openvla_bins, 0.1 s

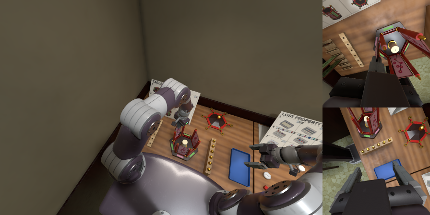R 459 249 663, -33 34 88, 57 -67 47, 92. L 123 129 897, -7 62 78, 61 65 -46, 3. Base. Camera 1817, 0 -58 -81

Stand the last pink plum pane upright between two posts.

128 128 128 128 128 128 250 131 131 127 128 128 128 16 128 128 128
